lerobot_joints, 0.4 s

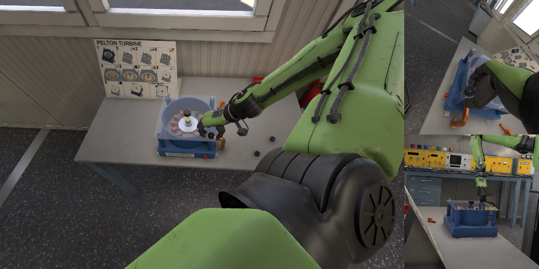R joints -51 109 124 -12 79, 374 -292 172, 1 0 -100, 80 60 0, 39, tips 15 20 124, 24 74 125, 6 74 125, -10 40 66. Torso joints 742. Base. Head -37 57. Camera 105 -43 743, 43 -33 -84, -61 -80 0
{"j1.pos": -51.1, "j2.pos": 108.8, "j3.pos": 123.8, "j4.pos": -11.6, "j5.pos": 79.1, "grip.pos": 41, "thumb_x.pos": 14.8, "thumb_y.pos": 19.5, "thumb_z.pos": 124.4, "index_x.pos": 24.2, "index_y.pos": 74.1, "index_z.pos": 125.2, "middle_x.pos": 5.7, "middle_y.pos": 73.8, "middle_z.pos": 125.3, "ring_x.pos": -9.8, "ring_y.pos": 40.0, "ring_z.pos": 65.8, "t1.pos": 741.8, "forward.pos": 0.0, "left.pos": 0.0, "turn_left.pos": 0.0, "pan.pos": -37.3, "tilt.pos": 57.3}

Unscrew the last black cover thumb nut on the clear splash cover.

{"j1.pos": -51.5, "j2.pos": 109.4, "j3.pos": 128.5, "j4.pos": -24.9, "j5.pos": 94.4, "grip.pos": 41, "thumb_x.pos": 14.7, "thumb_y.pos": 19.7, "thumb_z.pos": 124.4, "index_x.pos": 24.2, "index_y.pos": 74.2, "index_z.pos": 125.2, "middle_x.pos": 6.7, "middle_y.pos": 73.8, "middle_z.pos": 125.3, "ring_x.pos": -9.8, "ring_y.pos": 39.8, "ring_z.pos": 65.8, "t1.pos": 742.0, "forward.pos": 0.0, "left.pos": 0.0, "turn_left.pos": 0.0, "pan.pos": -37.3, "tilt.pos": 57.3}
